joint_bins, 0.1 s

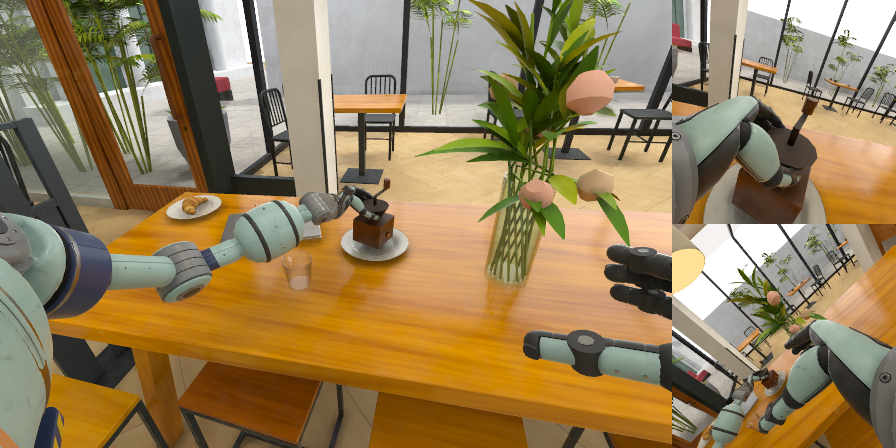R joints 33 34 -7 131 -104 66 -104, 466 -85 403, -9 96 -25, 99 10 3, 96, tips 15 -12 123, 21 106 124, 4 106 125, -13 107 122. L joints 32 38 -11 68 7 -33 89, 739 532 125, 77 -21 -60, -41 -89 -21, 58, tips 14 -13 124, 20 -92 125, 3 -81 126, -13 -81 121. Torso joints 380. Camera 247 -145 561, 42 76 -50, 86 -50 -5

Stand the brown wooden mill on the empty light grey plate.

128 128 128 128 128 128 128 255 128 128 128 128 128 128 128 128 128 128 128 128 127 127 129 127 127 129 128 113 128 128 128 128 128 128 128 128 128 128 128 128 128
